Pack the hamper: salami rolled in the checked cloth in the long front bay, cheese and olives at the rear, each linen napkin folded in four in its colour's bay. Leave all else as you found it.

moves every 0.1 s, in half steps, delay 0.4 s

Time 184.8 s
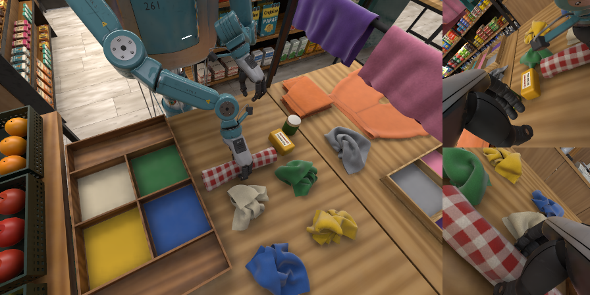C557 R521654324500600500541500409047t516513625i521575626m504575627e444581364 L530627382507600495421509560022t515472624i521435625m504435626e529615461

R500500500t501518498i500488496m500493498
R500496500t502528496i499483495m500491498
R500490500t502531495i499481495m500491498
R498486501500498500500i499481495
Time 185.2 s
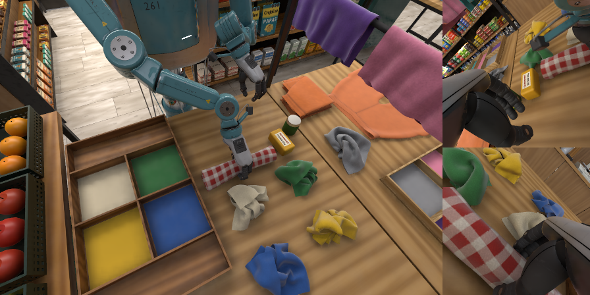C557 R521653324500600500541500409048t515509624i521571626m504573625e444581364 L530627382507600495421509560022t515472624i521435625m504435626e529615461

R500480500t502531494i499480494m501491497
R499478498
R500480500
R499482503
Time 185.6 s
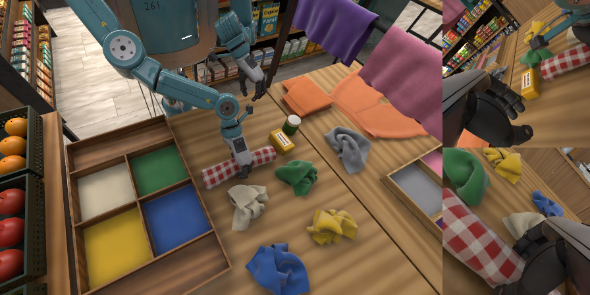C557 R521653325499600500541500409044t515511625i521570626m504570625e443581363 L530627382507600495421509560022t515472624i521435625m504435626e529615461

R500482500t503532494
R500484500501500497500i500480494
R501488502m500491498
hold
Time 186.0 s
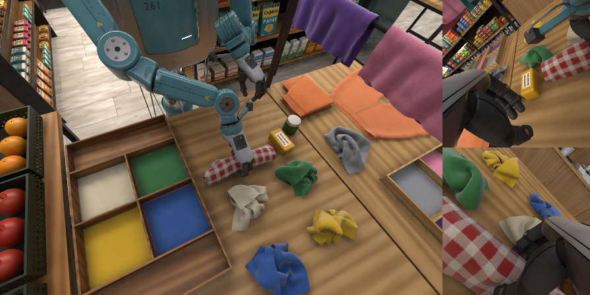C557 R521649325499600500542500409044t515511625i521569626m504569625e441580361 L530627382507600495421509560022t515472624i521435625m504435626e529615461

hold
hold
hold
hold
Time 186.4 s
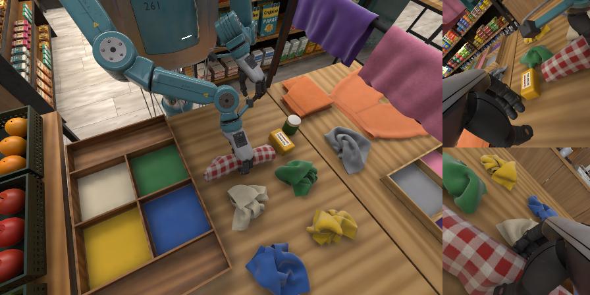C557 R521646325500600500542500409044t514511625i521569626m505569625e440580360 L530627382507600495421509560022t515472624i521435625m504435626e529615461

R498500501
R497504504
R497508506
R497510508501500502500
R497512506
R497512506
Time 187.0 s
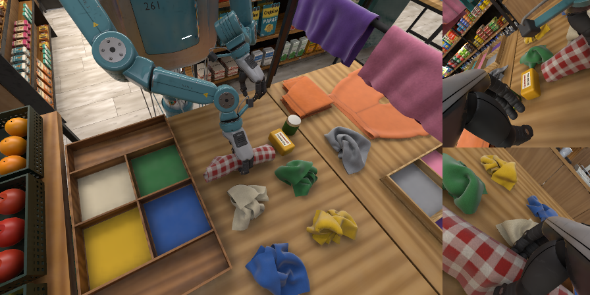C557 R521646325500600500542500409043t515511625i522569626m504569625e440580360 L530627382507600495421509560022t515472624i521435625m504435626e529615461

R497512506
R498512505m500490497
R499512503t502532493
R499512503i499480494
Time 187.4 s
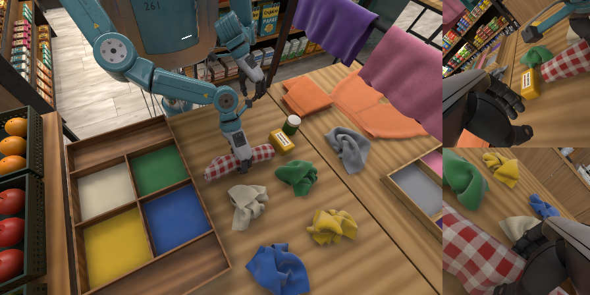C557 R520649326500600500542501409043t515511625i522569626m504569625e440581361 L530627382507600495421509560022t515472624i521435625m504435626e529615461

R499512503
R499508503
R501504502t502532493
hold
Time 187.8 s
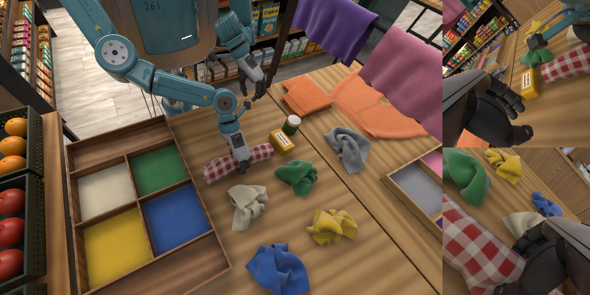C557 R520652327500600501542501409043t515511625i522569626m504569626e440582362 L530627382507600495421509560022t515472624i521435625m504435626e529615461

Ri498479494
hold
Rm500489496
Ri499480494
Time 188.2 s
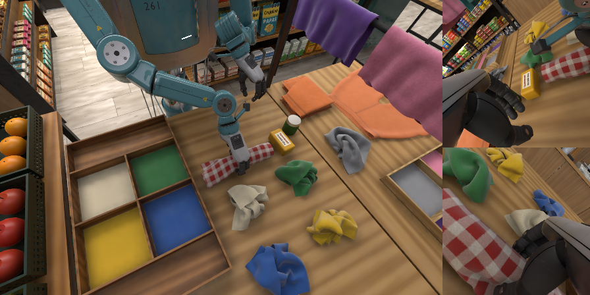C557 R520653328500600501542501409043t515512624i522569626m504570626e440583362 L530627382507600495421509560022t515472624i521435625m504435626e529615461

Rt502523497i500489497m500496498
Rt501506500i500506500m500510500
Rt501494500i500518500m500518500
Rt501491500i500519499m500517499
Rt500490500i500515499
Ri500505500
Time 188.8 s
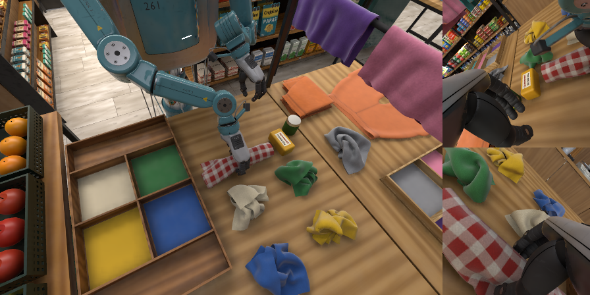C557 R520653328500600501542501409044t514513625i521572626m504572626e440583362 L530627382507600495421509560022t515472624i521435625m504435626e529615461

Rt500499500
Ri500498500
hold
hold
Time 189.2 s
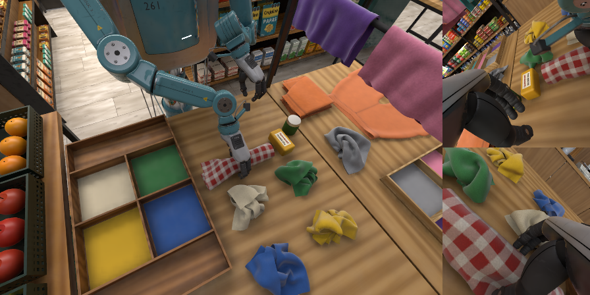C557 R520653328500600500542501409071t515504625i521591625m504589625e440583362 L530627382507600495421509560022t515472624i521435625m504435626e529615461

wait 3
R502502504t500494500i500506500m500506500
R506504508t500492500i500508500m500508500
R510504511
R509504509
R509502509
R509502509
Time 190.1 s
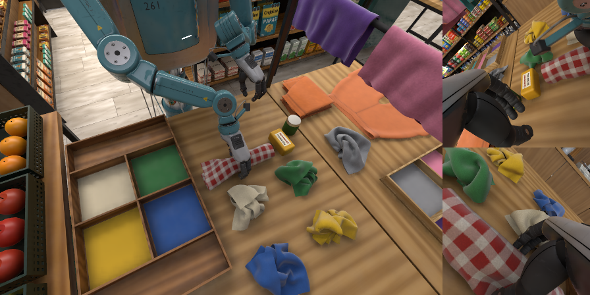C557 R520653328500600501542501409077t515501625i521593626m504593625e441583363 L530627382507600495421509560022t515472624i521435625m504435626e529615461

hold
hold
hold
Rt500504500i500495500m501494500
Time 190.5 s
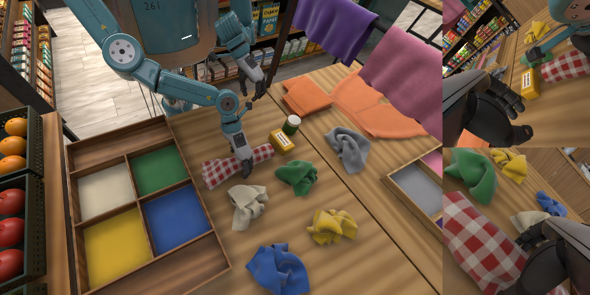C557 R522654330500600501542501409086t515496625i521597625m504597625e443583365 L530627382507600495421509560022t515472624i521435625m504435626e529615461

hold
Rt500504500i500495500m500494500
Rt500504500i500495500m500495501
Ri500495500m500495500
Rt500503500i500495500m500495500
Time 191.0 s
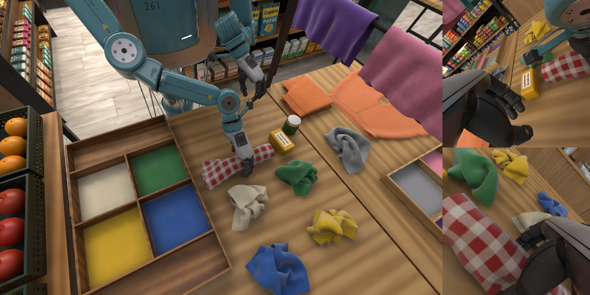C557 R523654331500600500542501409081t515498625i521594625m504594625e443583365 L530627382507600495421509560022t515472624i521435625m504435626e529615461

Rt500503500i500495500m500495500
Rt500503500i500495500m500495500
Rt500503500i500495500m500495500
R502500499499500498500t500504500i500495500m500495500
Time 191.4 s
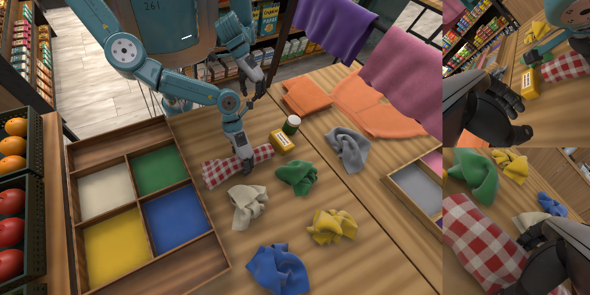C557 R523654331500600500542501409071t515503625i521589625m504588625e443583365 L530627382507600495421509560022t515472624i521435625m504435626e529615461

Ri500495500m500495500
Rt500504500i500495500m500495500
R499500503t500504500i500495500m500495500
Rt500504500i500495500m500495500
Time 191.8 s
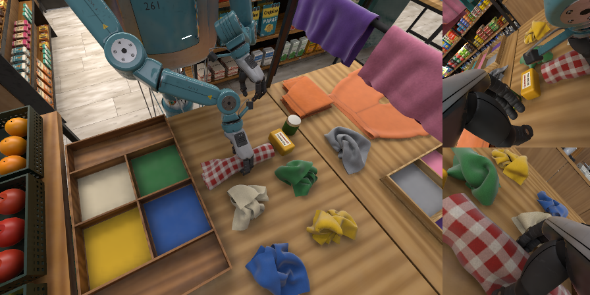C557 R523654331500600500542501409062t515506625i521583625m504583625e443583365 L530627382507600495421509560022t515472624i521435625m504435626e529615461

Rt500504500i500495500m500495500
Rt500504500i500494500m500495500
Rt500505500i500494500m500495500
Ri500494500m500494500
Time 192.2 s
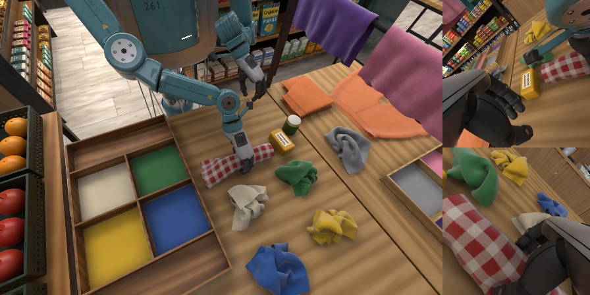C557 R523654330500600500542500409052t515510625i521577626m504577625e443583365 L530627382507600495421509560022t515472624i521435625m504435626e529615461

Rt500501499i500493499m500494499
Ri500492499m500493499
Rt500502500i500497499m500493499
Rt500503500m500493499
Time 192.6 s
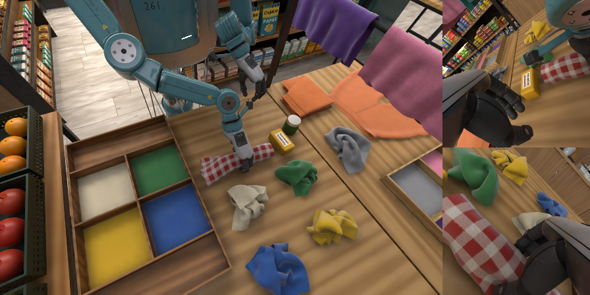C557 R523654331500600500542500409046t515512625i521573626m504572626e443583365 L530627382507600495421509560022t515472624i521435625m504435626e529615461

Rm500493499
Rt500510500i500495499m500496498
Rt501523498i500487497m500492497
Rt502536493i499479493m501488494
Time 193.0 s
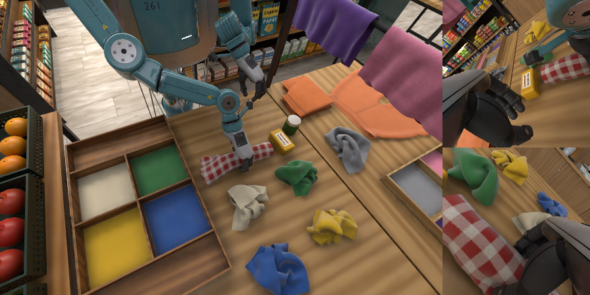C557 R523654331500600500542500409046t516508624i521570626m504568626e443583365 L530627382507600495421509560022t515472624i521435625m504435626e529615461

Rt502539491i499477492m501487494
Rm500486494
Ri500476492
Rt502538491
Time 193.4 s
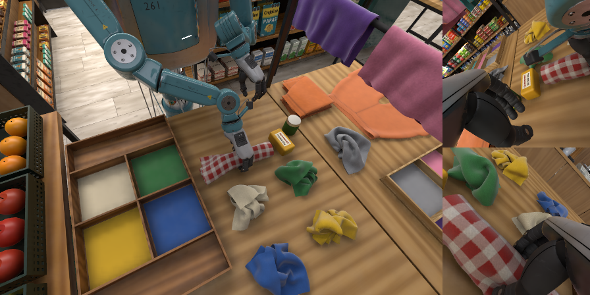C557 R523654331500600500542500409045t516509624i521569625m504568626e443583365 L530627382507600495421509560022t515472624i521435625m504435626e529615461

Ri500475492m501484495
Rt502538491
Rm501484494
Rt502539490i498474491m501483493
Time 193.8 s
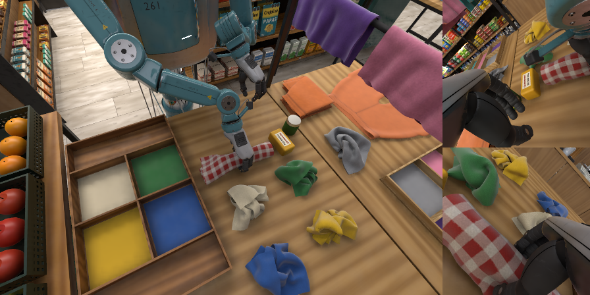C557 R523654331500600500542500409043t516511624i521569625m504568626e443583365 L530627382507600495421509560022t515472624i521435625m504435626e529615461

hold
hold
hold
hold
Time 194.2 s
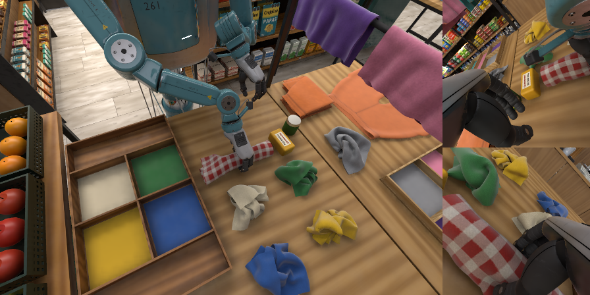C557 R523654331500600500542500409042t516511624i523569626m504568627e443583365 L530627382507600495421509560022t515472624i521435625m504435626e529615461

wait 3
R500496500
R500494500
R500490500
R500484500i497474491
R500480500e497488486
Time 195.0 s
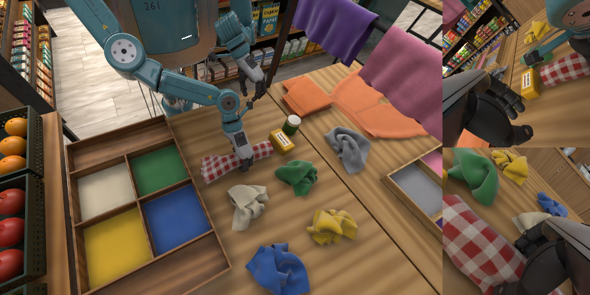C557 R523654331500600500542500409042t515511624i523569626m505568627e443583365 L530627382507600495421509560022t515472624i521435625m504435626e529615461

R500478500m500483494
R501478502501500502500t504539490
R501476502
R501476502i499473491
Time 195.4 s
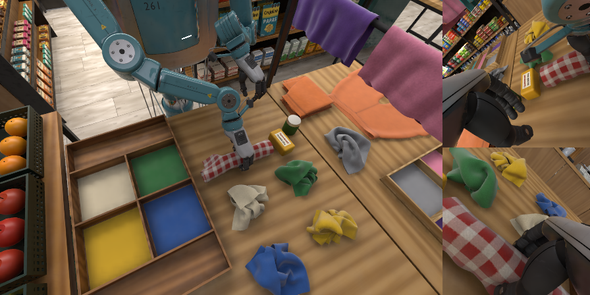C557 R523652331500600500542500409041t514512624i521569626m505567626e442582364 L530627382507600495421509560022t515472624i521435625m504435626e529615461

R500482500m501483494
R500488500
R500492500t503540490i500473490
Rm500483493
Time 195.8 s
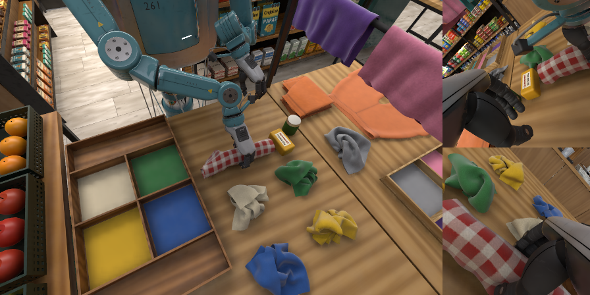C557 R523647331499600500542500409041t515512624i521569626m504567626e441580362 L530627382507600495421509560022t515472624i521435625m504435626e529615461

hold
Ri498473490m500482493
Rt504541489
Ri497473490
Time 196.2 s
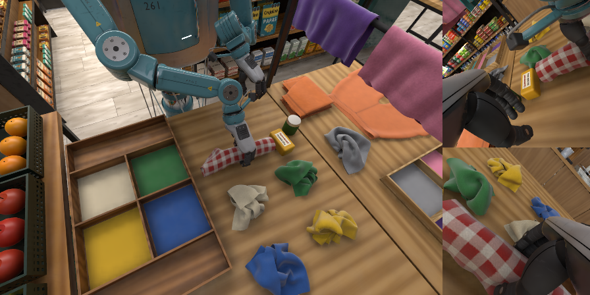C557 R523646331499600500542500409041t515512624i522568626m505567627e441580361 L530627382507600495421509560022t515472624i521435625m504435626e529615461

hold
hold
hold
hold
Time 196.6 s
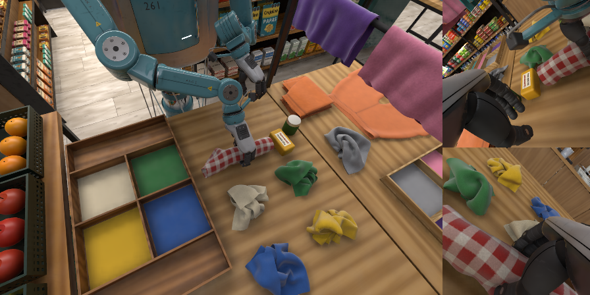C557 R523646331499600500542500409041t514511624i522568626m505567627e441580361 L530627382507600495421509560022t515472624i521435625m504435626e529615461

Rm500482493
Ri500472490
hold
Rt504542489
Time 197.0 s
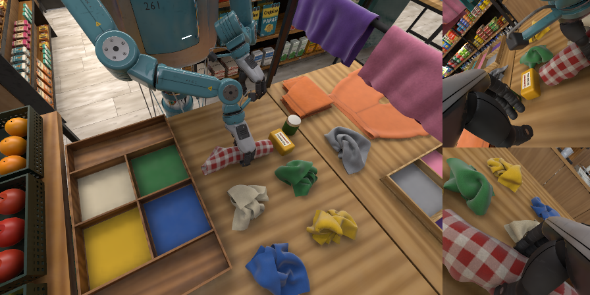C557 R523645331499600500542500409041t514511624i520568626m505566627e441580361 L530627382507600495421509560022t515472624i521435625m504435626e529615461

hold
hold
hold
hold
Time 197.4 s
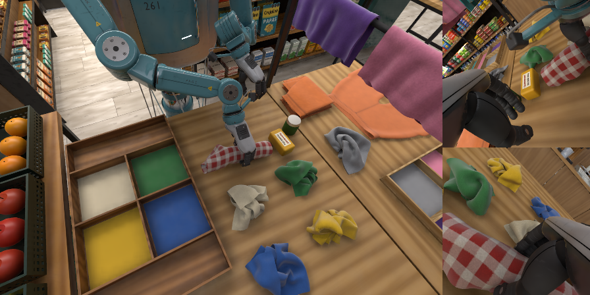C557 R523645331499600500542500409041t515511624i518568626m504566627e441580361 L530627382507600495421509560022t515472624i521435625m504435626e529615461

hold
hold
hold
hold
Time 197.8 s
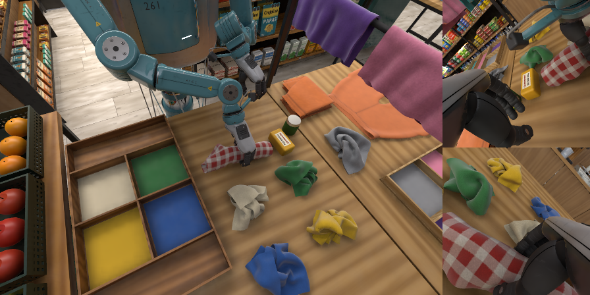C557 R523645331499600500542500409041t515511624i518568626m504566627e441580361 L530627382507600495421509560022t515472624i521435625m504435626e529615461

hold
hold
hold
hold
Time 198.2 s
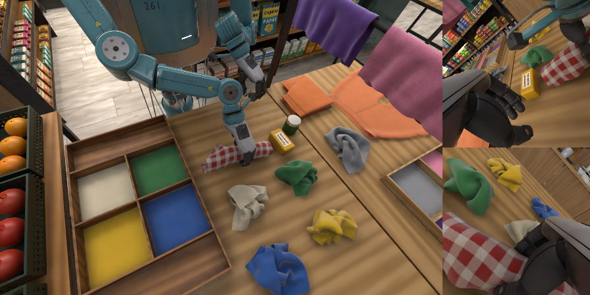C557 R523645331499600500542500409041t515511624i518568626m504566627e441580361 L530627382507600495421509560022t515472624i521435625m504435626e529615461

hold
hold
hold
hold
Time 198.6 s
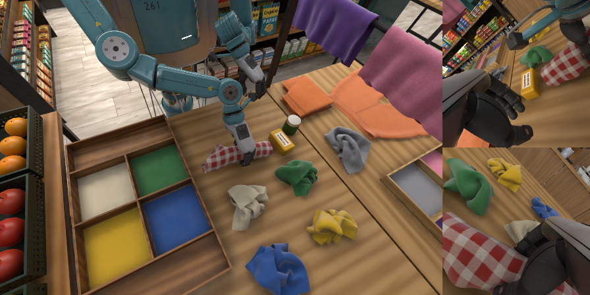C557 R523646331499600500542500409041t516511624i518568626m504566627e441580361 L530627382507600495421509560022t515472624i521435625m504435626e529615461

hold
hold
hold
hold
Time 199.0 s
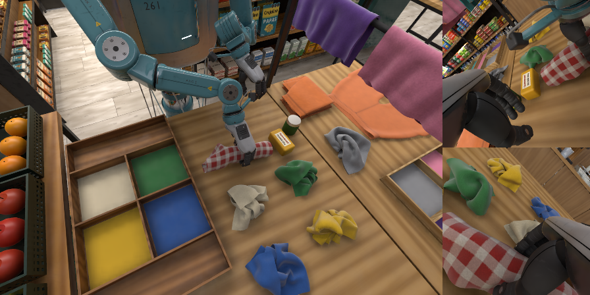C557 R523646331499600500542500409041t516511624i518568626m504566627e441580361 L530627382507600495421509560022t515472624i521435625m504435626e529615461

hold
hold
hold
hold
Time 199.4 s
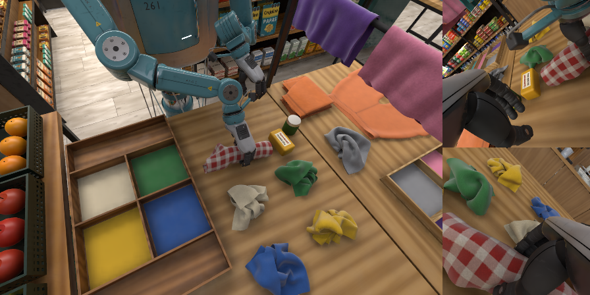C557 R523646331499600500542500409041t516511624i518568626m504566627e441580361 L530627382507600495421509560022t515472624i521435625m504435626e529615461

hold
hold
hold
hold
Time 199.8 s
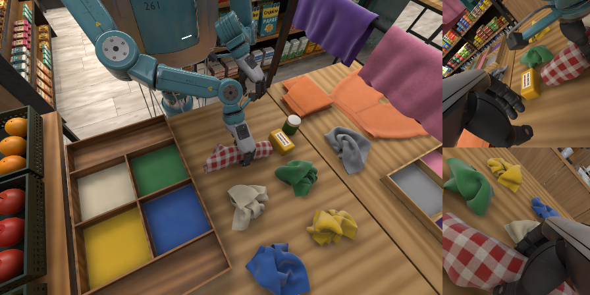C557 R523646331499600500542500409041t516511624i518568626m504566627e441580361 L530627382507600495421509560022t515472624i521435625m504435626e529615461

hold
hold
hold
hold
hold
